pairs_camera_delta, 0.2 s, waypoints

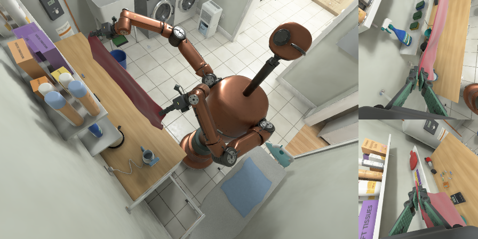R -577 -568 1155, -92 -1 40, 40 -5 92, 3. L -95 -38 984, -75 35 56, 52 -20 83, 3. Camera 2450, 11 -40 -91

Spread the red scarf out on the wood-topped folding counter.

R: position x=-1 y=+3 z=+7 rotation rx=-0.1 ry=+0.1 rz=+0.0 grip=-3 | L: position x=-1 y=+3 z=+7 rotation rx=-0.2 ry=-0.1 rz=+0.1 grip=-3
